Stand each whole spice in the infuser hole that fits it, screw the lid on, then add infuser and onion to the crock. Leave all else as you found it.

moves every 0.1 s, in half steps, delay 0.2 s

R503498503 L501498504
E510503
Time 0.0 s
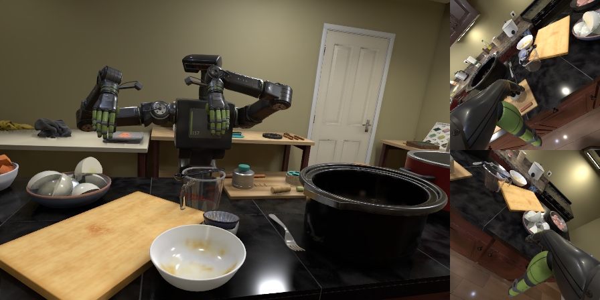C513 R399549492500600500524500403096t515488623i521606624m504606625r487607622l472604602e348548553 L489540501500600500476500597096t515512623i521394624m504394625r487393622l472396602e557507543

R501496502 E535511
R501496502 E567521
E594530
E604533
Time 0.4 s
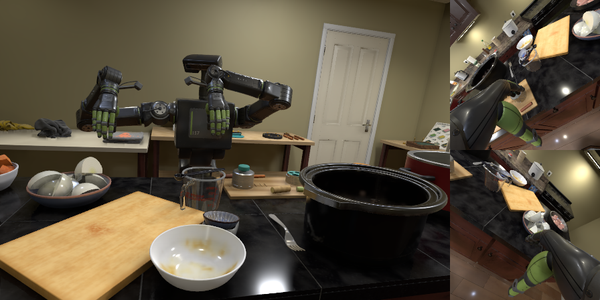C513 R399549492500600500524500403096t515488623i521606624m504606625r487607622l472604602e348548553 L489540501500600500476500597096t515512623i521394624m504394625r487393622l472396602e557507543

L502498502 E593530
E564520
hold
hold
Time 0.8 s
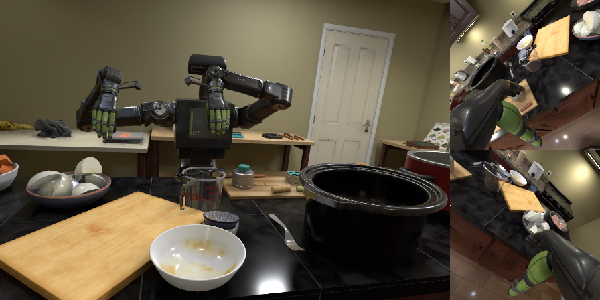C513 R399549492500600500524500403096t515488623i521606624m504606625r487607622l472604602e348548553 L489540500500600500476500597096t515512623i521394624m504394625r487393622l472396602e557507543

hold
hold
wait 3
R503490503e500494500 L501492502e498494500
R503476503e500480500 L501478502e498480500
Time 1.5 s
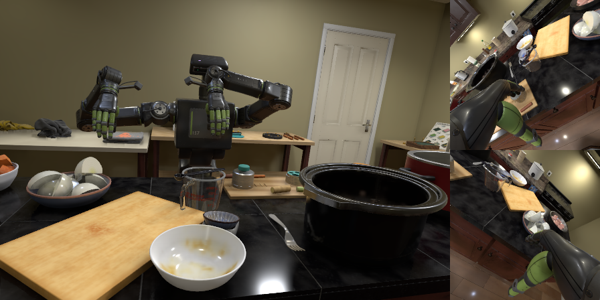C513 R399549492500600500524500403096t515488623i521606624m504606625r487607622l472604602e348548553 L489540500500600500476500597096t515512623i521394624m504394625r487393622l472396602e557507543

R501460502e500464500 L501460504e498464500
R501450502e498450501 L503448505e498456500
R501448502e497446503 L503448503e498454500
R501450502e500452502 L501452502e498456500
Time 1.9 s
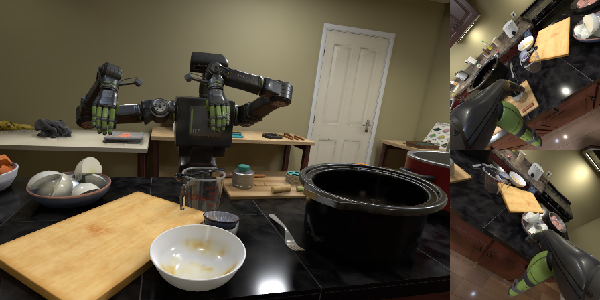C513 R399543492500600500524500403096t515488623i521606624m504606625r487607622l472604602e347540553 L489534501500600500476500597096t515512623i521394624m504394625r487393622l472396602e557500543

R501456502e500460498 L501458502e498458500
R503466503e503476495 L501468502e499464498
R503482503e506494493 L501482502e500478498
hold
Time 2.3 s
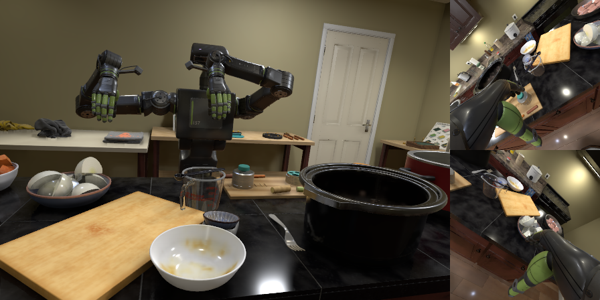C513 R399533492500600500524500403096t515488623i521606624m504606625r487607622l472604602e347531553 L489524501500600500476500597096t515512623i521394624m504394625r487393622l472396602e557490543

hold
hold
hold
R501496502
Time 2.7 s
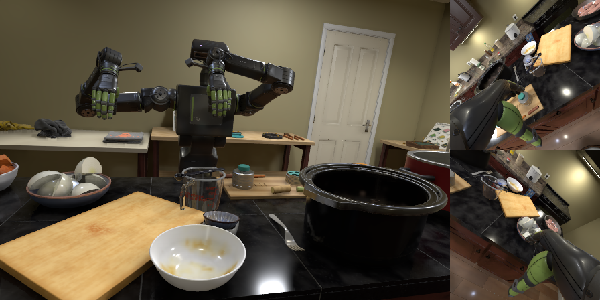C513 R399532492500600500524500403096t515488623i521606624m504606625r487607622l472604602e348531553 L489524500500600500476500597096t515512623i521394624m504394625r487393622l472396602e557490543

L503498503 B502505500
B506517499
B510530499
B514542499
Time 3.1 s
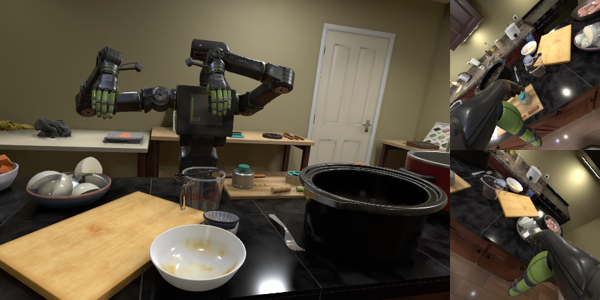C513 R399532492501600500524500403096t515488623i521606624m504606625r487607622l472604602e351531553 L489523500501600500476500597096t515512623i521394624m504394625r487393622l472396602e560490542

B517550498
B519555498
B520556498
B519553498
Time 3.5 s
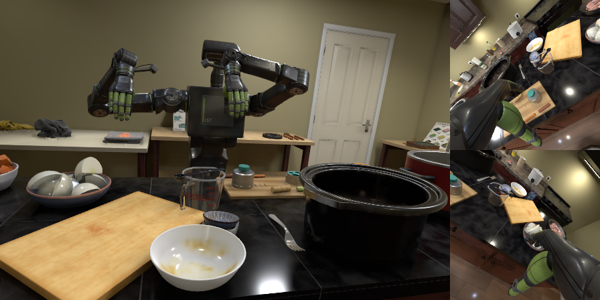C513 R421532491500600500524500403096t515488623i521606624m504606625r487607622l472604602e372530552 L511523499500600500476500597096t515512623i521394624m504394625r487393622l472396602e583490540

B516546498
B512536499
B508525499
B504512500
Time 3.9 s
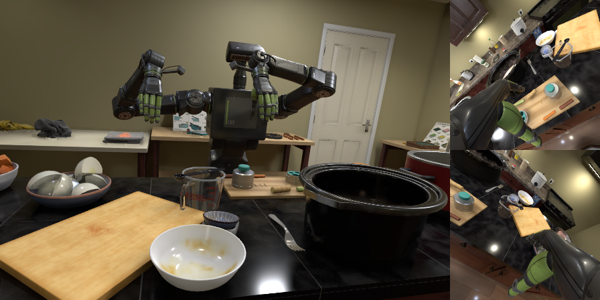C513 R444532488500600500523500403096t515488623i521606624m504606625r487607622l472604602e394532550 L534524496500600500477499597096t515512623i521394624m504394625r487393622l472396602e603489537

hold
hold
hold
hold
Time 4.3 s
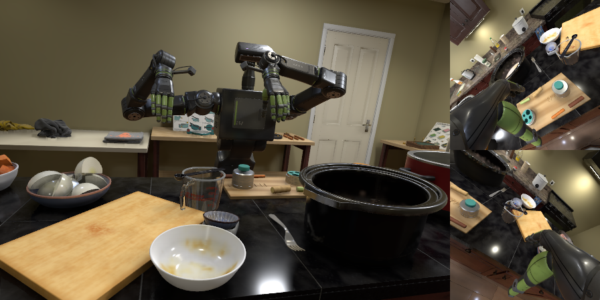C513 R448532488500600500523500403096t515488623i521606624m504606625r487607622l472604602e397532550 L538523496500600500477500597096t515512623i521394624m504394625r487393622l472396602e606489537

hold
hold
hold
hold
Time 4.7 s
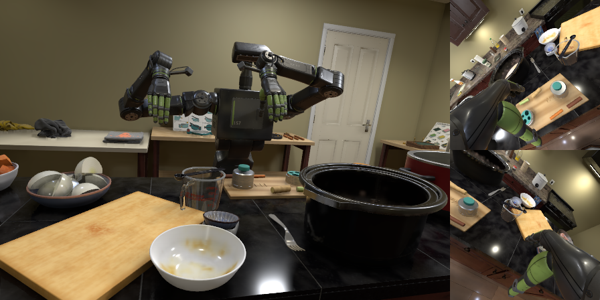C513 R448532488500600500523500403096t515488623i521606624m504606625r487607622l472604602e397531550 L538523496500600500477500597096t515512623i521394624m504394625r487393622l472396602e606490537

hold
hold
L505498503
L514500503502502500500
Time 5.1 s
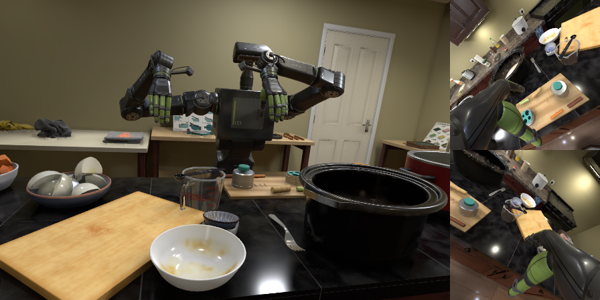C513 R448532488500600500523500403096t515488623i521606624m504606625r487607622l472604602e397531550 L537523496500600500477500597096t515512623i521394624m504394625r487393622l472396602e606490537

L524502501506506501500
L534504502510510502500
L544506504514514503500
L556510505515516506500
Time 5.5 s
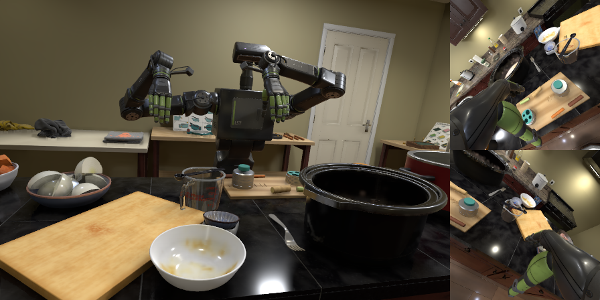C513 R448532488500600500523500403096t515488623i521606624m504606625r487607622l472604602e397531550 L541524496500600503480497598096t515512623i521394624m504394625r487393622l472396602e611492538

L567512505515520507500
L576514507515522507500
L585516513515526507500
L592518517512528511500
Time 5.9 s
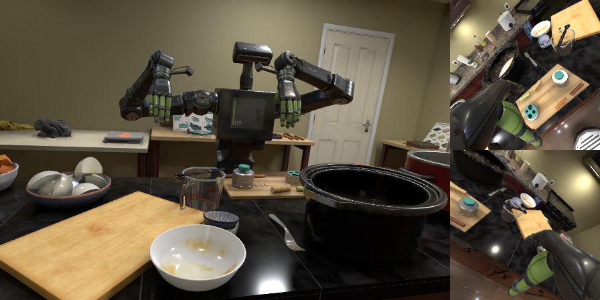C513 R448532488500600500523500403096t515488623i521606624m504606625r487607622l472604602e397531550 L554527496497599515494485599096t515512623i521394624m504394625r487393622l472396602e624499544

L598520521507528512500
L601522525504528511500
L603524532502530511500
L604524538498528510500
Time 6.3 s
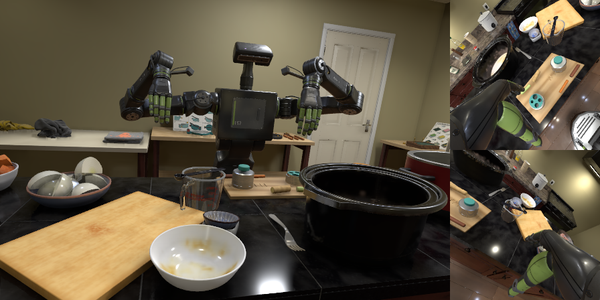C513 R448532488500600500523500403096t515488623i521606624m504606625r487607622l472604602e397531550 L574531500493597523516478596096t515512623i521394624m504394625r487393622l472396602e640510557

L603522542494526509500
L598520545490526508500
L594518548487524503500
L589516549485520501500
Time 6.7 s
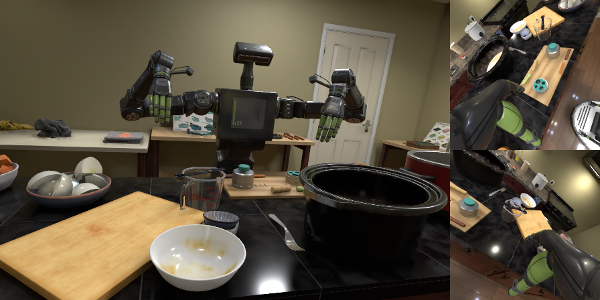C513 R448532488500600500523500403096t515488623i521606624m504606625r487607622l472604602e397531550 L596537508491597522538483591096t515512623i521394624m504394625r487393622l472396602e652519578

L581512549486518499500
L571508549486516497500
L563506547485514494500
L554504541487512495500
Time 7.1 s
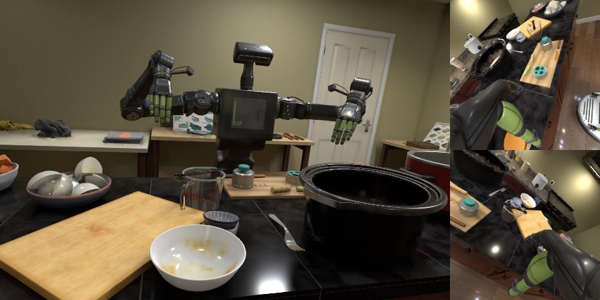C513 R448532488500600500523500403096t515488623i521606624m504606625r487607622l472604602e397531550 L615540519493599512551493586096t515512623i521394624m504394625r487393622l472396602e656522599

L543500537489510493500
L534498530491508494500
L525498524493506494500
L517498516495502497500
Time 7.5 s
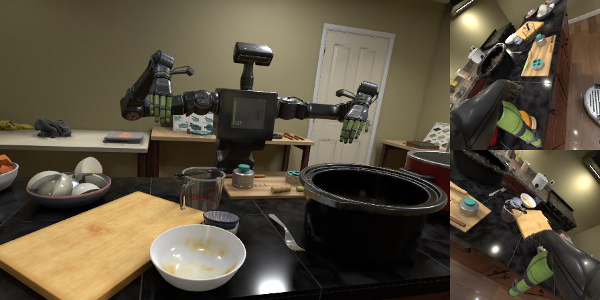C513 R448532488500600500523500403096t515488623i521606624m504606625r487607622l472604602e397531550 L627541527498600503558499581096t515512623i521394624m504394625r487393622l472396602e656520613

L508498510
hold
hold
hold
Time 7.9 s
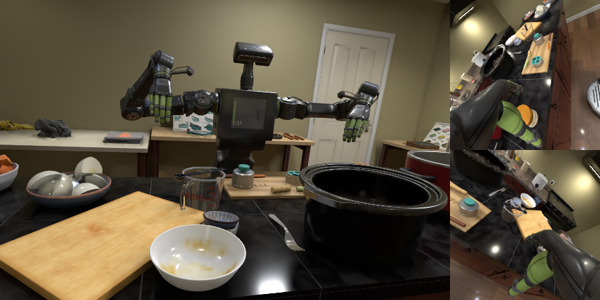C513 R448532488500600500523500403096t515488623i521606624m504606625r487607622l472604602e397531550 L630541530500600500560500580096t515512623i521394624m504394625r487393622l472396602e656519616

hold
hold
L500496502
hold
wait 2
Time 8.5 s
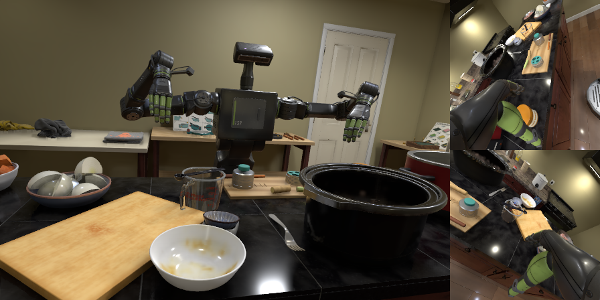C513 R448532488500600500523500403096t515488623i521606624m504606625r487607622l472604602e397531550 L630541529500600500559500580096t515512623i521394624m504394625r487393622l472396602e656519616

hold
Ri498500500m500487500r500495501
Ri496500500m500461491r500472499l501485506
Ri495500500m501444468r501440477l505454502
Rm502454454r502442452l507437477
Ri498500500m502478460r505467448l506454454
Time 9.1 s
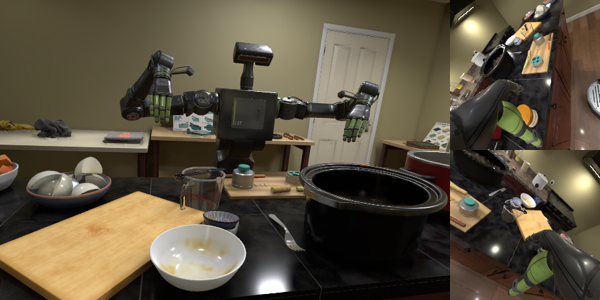C513 R448532488500600500523500403083t515488623i517606624m504566614r485573619l473585609e397531550 L630541529500600500559500580096t515512623i521394624m504394625r487393622l472396602e656519616

Rr502492472l504483460
Rr500500489l501500478
Rr500501496
hold
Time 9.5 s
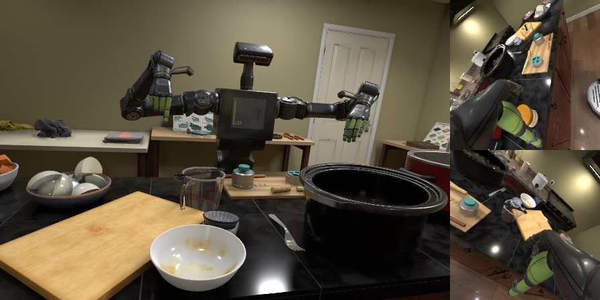C513 R448532488500600500523500403072t515488623i515605624m506544575r490540570l478539563e397531550 L630541529500600500559500580096t515512623i521394624m504394625r487393622l472396602e656519616

R502500500
R508504500501500496500
R515506497504500493500e504512491
R522510495504498491500e510518482
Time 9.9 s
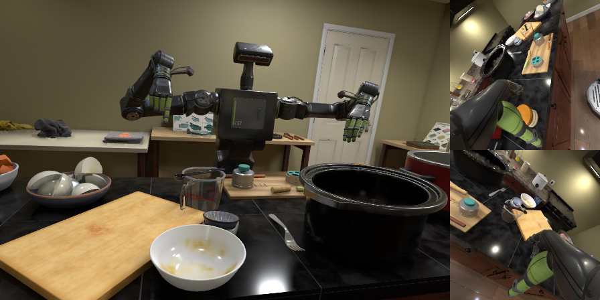C513 R449532488501600500523500403072t515488623i515605624m506544574r490541566l479539560e397531549 L630541529500600500559500580096t515512623i521394624m504394625r487393622l472396602e656519616

R530512493505498489500e514522476 L500498502
R539516491507498487500e517522471
R550516489507496485500e520522468
R560516489508494483500e525522463
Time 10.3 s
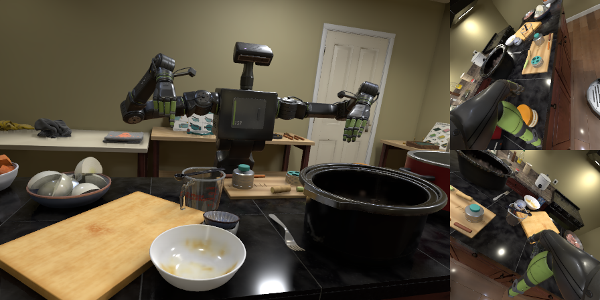C513 R457536486511599506525503403072t515488623i515606624m506544574r490541566l479539560e400536544 L630541530500600500559500580096t515512623i521394624m504394625r487393622l472396602e656520616

R572514490508492483500e528520459
R582512492509492486500e536516451
R591508496511490486500e541512446
R600506501511488488500e548508441
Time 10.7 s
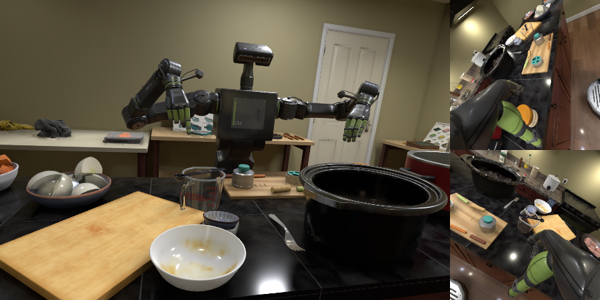C513 R472539484520597513530506405072t515488623i515606624m506544574r490541566l479539560e407540535 L630541529500600500560500580096t515512623i521394624m504394625r487393622l472396602e656519616

R607502506508486492500e553498438
R612496512507486496500e560486436
R614494520507486497500e561476438
R615494527505484503500e570464438
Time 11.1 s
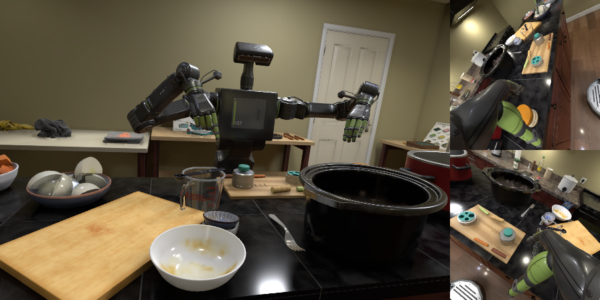C513 R496540485524594523540512409072t515488623i515606624m506544574r490541566l479539560e419539521 L630541529500600500560500580096t515512623i521394624m504394625r487393622l472396602e656519616

R611496534504484509500e571454442
R604498538501486513500e573444449
R595502540496490516500e573436457
R583506542494492519500e574430466 Le501500496
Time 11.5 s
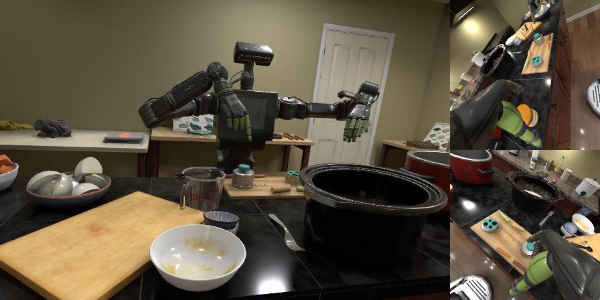C513 R521539492515595528550518415072t515488623i515606624m506544574r490541566l479539560e436529508 L630541529500600500559500580096t515512623i521394624m504394625r487393622l472396602e656519616

R571508541491494521500e571426475
R557512536486496524500e573422484
R545514527484500525500e569418493
R533516518482502525500e563420502
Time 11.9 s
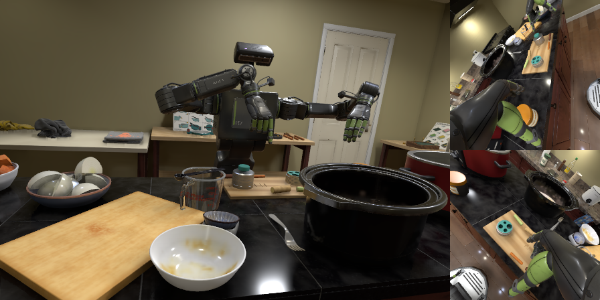C513 R537542500497598522550520416072t515488623i515606624m506544574r490541566l479539560e452512502 L630541530499600500559500580096t515512623i521394624m504394625r487393622l472396602e656519617

R522518511480504524500e559424510
R512514503479506522500e556426517
R505510497477508521500e550428522
R498508491477510519500e548438523
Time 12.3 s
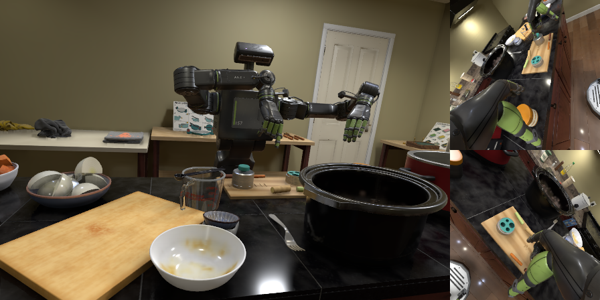C513 R542546502479597508544517412072t515488623i515606624m506544574r490541566l479539560e465495504 L630541530499600500559500580096t515512623i521394624m504394625r487393622l472396602e656519616

R493504488478510515500e542448524
R489502485480508514500e535454525
R489498485483508512500e531462524
R489496487486506509500e526470520
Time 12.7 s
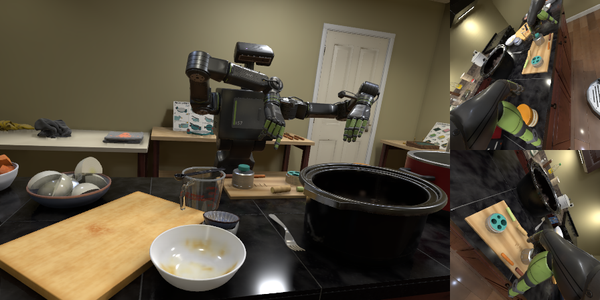C513 R541547498466594494536507407072t515488623i515606624m506544574r490541566l479539560e474482509 L630541530499600500559500580096t515512623i521394624m504394625r487393622l472396602e656519616

R490496490488504507500e519476517
R493496494491504504500e516484512
R495496497
hold
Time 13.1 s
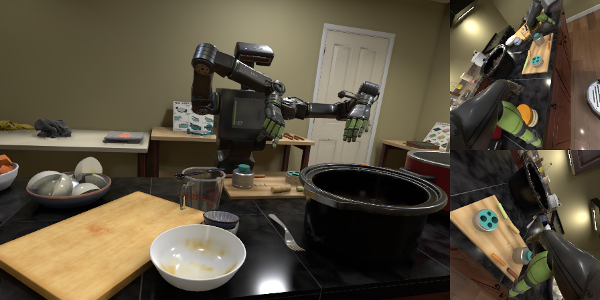C513 R539547495460591487532500405072t515488623i515606624m506544574r490541566l479539560e478477513 L630541530499600500559500580096t515512623i521394624m504394625r487393622l472396602e656519616

R498498501500500502500
hold
hold
hold
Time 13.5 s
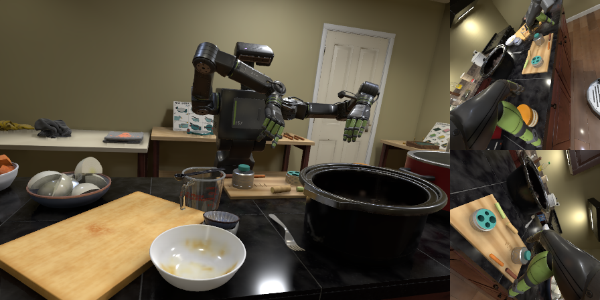C513 R539547495459590487532500405072t515488623i515606624m506544574r490541566l479539560e478477513 L630541530499600500559500580096t515512623i521394624m504394625r487393622l472396602e656519616

hold
R495498503
R493496503
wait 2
R500508502t500502501i500498501
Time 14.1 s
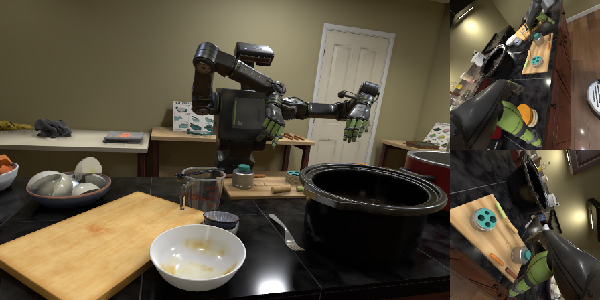C513 R539547495460590487532500405072t515488623i515606624m506544574r490541566l479539560e478477513 L630541530499600500559500580096t515512623i521394624m504394625r487393622l472396602e656519616

R500524500t500512501i500489501
R501548496500500498500i500488501
R501568496t500513501i500487500
R500574498i500488500
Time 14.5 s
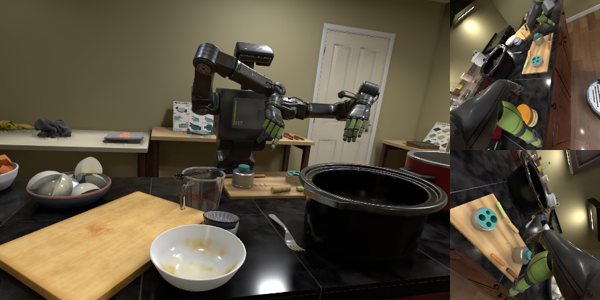C513 R539550495460590487532500405063t515493624i515598626m506544574r490541566l479539560e480480512 L630541530499600500559500580096t515512623i521394624m504394625r487393622l472396602e656519616

R500570502t500506498i500486500e524534485
R499554504499498498500t500509499i500487500e520522492
R498534501t500511500i500488500
R498516501500500500500t500512500i500488500
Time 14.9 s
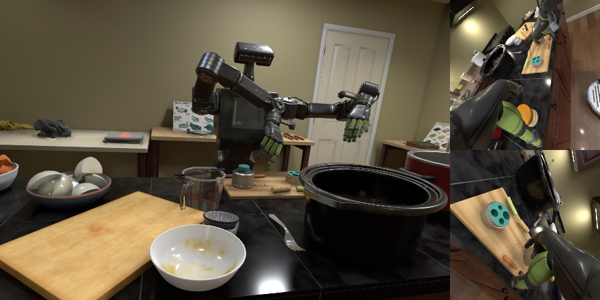C513 R540566494460591487532500405042t515506624i516581625m506544574r490541566l479539560e484487508 L630541529499600500559500580096t515512623i521394624m504394625r487393622l472396602e656519616

R498504501t500511500i500491500
Rt500509500i500496500
Rt500509500i500498500
Rt500505499i500491498m500500499r500500499l500500499
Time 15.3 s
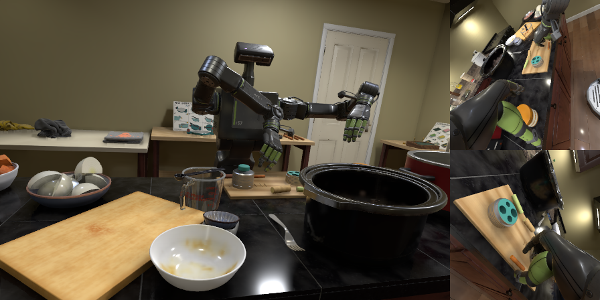C513 R540570494460591487532500405021t515519624i516568625m506544574r490541566l479539560e485488508 L630541530499600500559500580096t515512623i521394624m504394625r487393622l472396602e656519616

Rt500503500i500499500m499500500
Rt500507498i500493498m500500499
Rt501518495i502485495m500500497r500500497l500500497
Rt500501500i500499500m500500501r500500501l501500500
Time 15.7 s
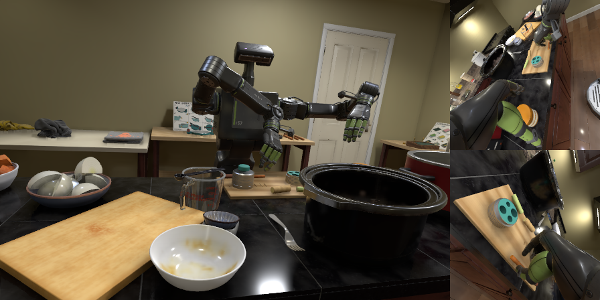C513 R540570494460591487532500405013t515526624i516564625m506544574r490541566l479539559e485488508 L630541530499600500559500580096t515512623i521394624m504394625r487393622l472396602e656519616

Rt500504500i500497500m500500499r500500499l500500499
Rt499490503i498512503m500500502r500500502l500500502
R494508501
R492518498i499508502
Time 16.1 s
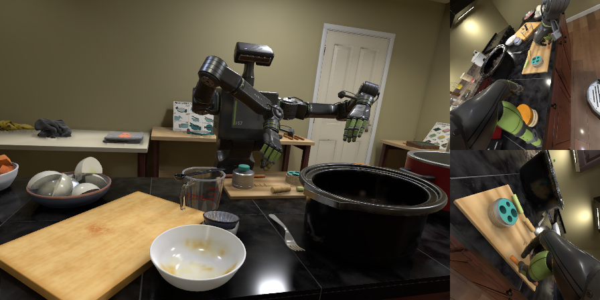C513 R540570494460591487532500405002t515534623i516557623m506544573r490540565l479539558e485488508 L630541530499600500559500580096t515512623i521394624m504394625r487393622l472396602e656519616

R492524498
R494524499e501528488
R496520501e501532488
R498518501e500528490
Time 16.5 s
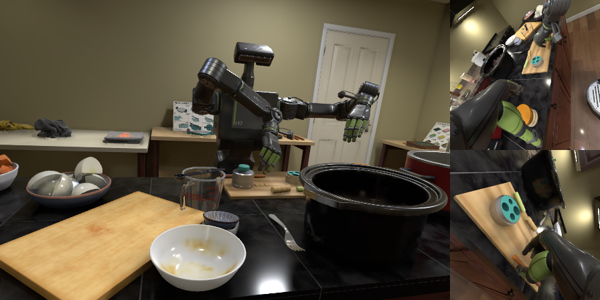C513 R539574494460591487532500405013t515527624i515566626m506544574r490540566l478539560e485492506 L630541530499600500559500580096t515512623i521394624m504394625r487393622l472396602e656519616

R498510501e501520494
hold
Ri500501500
hold
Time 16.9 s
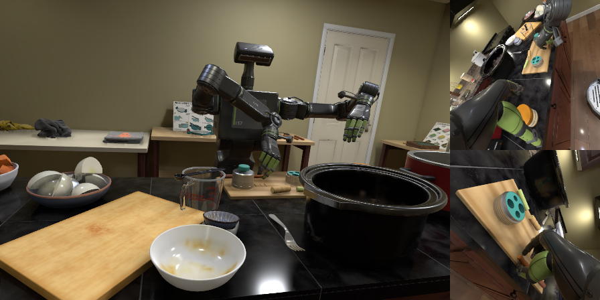C513 R539577493461591486532499405013t515527624i515565625m506544574r490540566l478539560e485496505 L630541530499600500559500580096t515512623i521394624m504394625r487393622l472396602e656520616

Rt500505500i500495500
hold
Rt500505500
R497502505t500504500i501493500
Rt500504500
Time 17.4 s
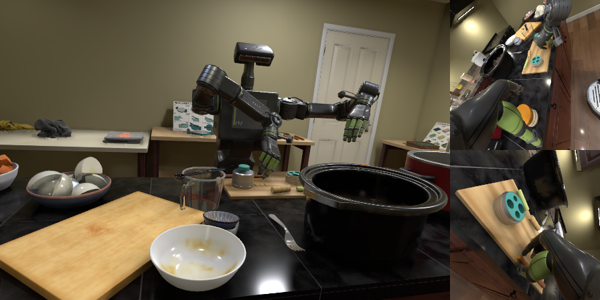C513 R539577493461591486532499405007t515532624i515564626m506544574r490540566l478539560e485496505 L630541530499600500559500580096t515512623i521394624m504394625r487393622l472396602e656520616

Rt500504500i501491499
Rt500504500i501490499
Rt500504500i501491499
Rt500502499i501494498
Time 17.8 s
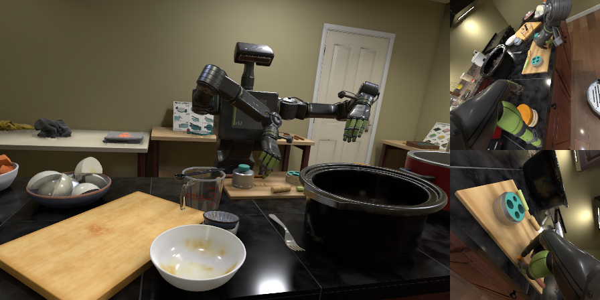C513 R539577493461591486532499405001t515536624i515559627m506544574r490540566l478539560e485496505 L630541530499600500560500580096t515512623i521394624m504394625r487393622l472396602e656520616

Rt501506498i502491496m500500499r500500499l501500499
Rt501511496i502488495m500500497r500500497l501500497
Rt502513496i502487495
Rt502513496m500500497r500500497l501500497
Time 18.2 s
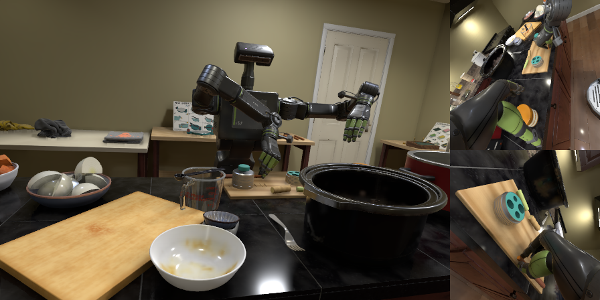C513 R539577493461591486532499405000t515535624i516557627m506544574r490540566l479539559e485496505 L630541530499600500559500580096t515512623i521394624m504394625r487393622l472396602e656520616

Rm500500497r500500497l500500498
Ri503486495m500500497r500500497l500500498
Rm500500497r500500497l500500498
hold
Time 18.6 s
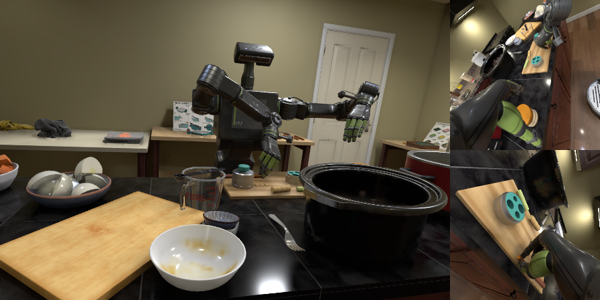C513 R539577493461591486532499405000t515537624i516557626m506544570r490540562l479539556e485496505 L630541530499600500559500580096t515512623i521394624m504394625r487393622l472396602e656520616

Ri502486495m500500497r500501497l500501498
hold
Rm500500497l500501498
Rm500500497r499501498
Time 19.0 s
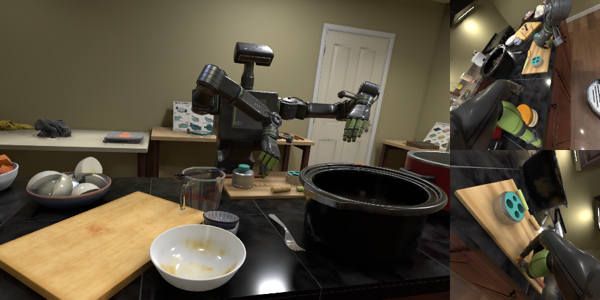C513 R539577493461591486532499405000t515537624i517557626m506544566r491541558l479540553e485496505 L630541530499600500560500580096t515512623i521394624m504394625r487393622l472396602e656520616

R497498503
R497494503m500501498l500501499
R497484503t502510497i501488496r500502499
R498476501t502506498i501492497m500501500
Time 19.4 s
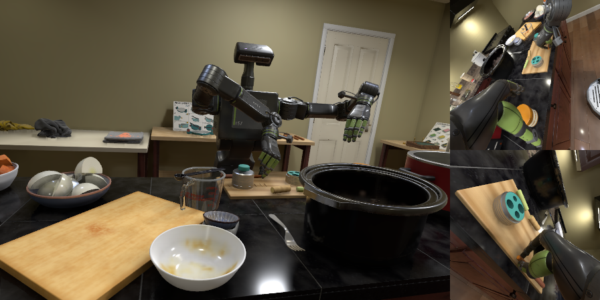C513 R539577493460591486532500405000t515537624i517556626m506544563r490542556l478541552e484496505 L630541530499600500559500580096t515512623i521394624m504394625r487393622l472396602e656520616

R498482501i501493498m500500502r500500501l501500501
Ri501493498m500499503r500499502l501499502
Rm500499503r500499503
hold
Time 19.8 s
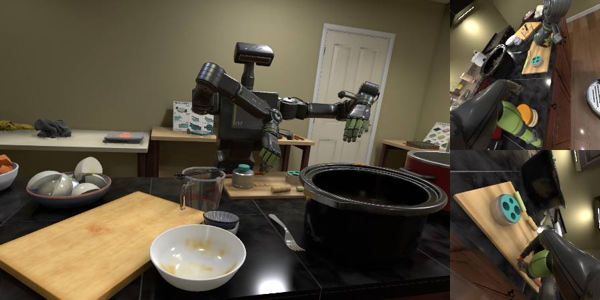C513 R539573494461591486532500405000t516536624i516557626m506545564r490543556l478542552e483494505 L630541530499600500559500580096t515512623i521394624m504394625r487393622l472396602e656520616

R498496501
R498482501501500496500
R498464500505498489500
R501450496508498473500
